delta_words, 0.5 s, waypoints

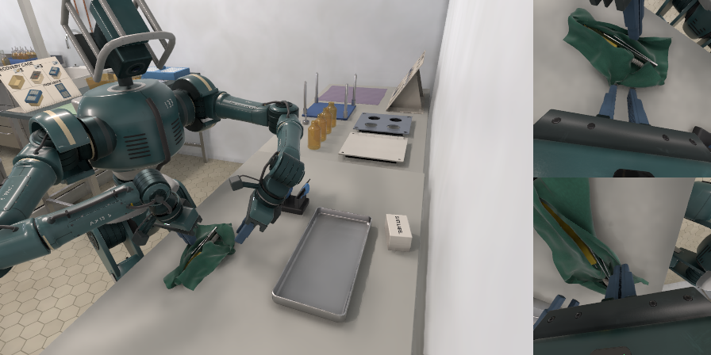R -216 530 675, 16 92 35, -91 0 40, 2. L -86 513 663, -54 84 5, 7 -2 100, 20. Base. Camera 1440, -2 48 88, 100 5 0

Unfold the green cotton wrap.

R tipaway 0 open 2 L left 10 up 3 away 9 ccw 14 tipright 1 open 1 B500500500
